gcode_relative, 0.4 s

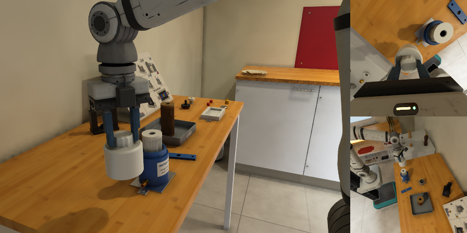R 499 -90 178, 0 0 -100, -69 -73 0, 42. Camera 265 350 395, 25 -91 -33, -97 -26 0

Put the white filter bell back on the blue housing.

G91 G1 X-0.8 Y-4.6 Z21.4 A0.0 B0.0 C0.0 S32.6
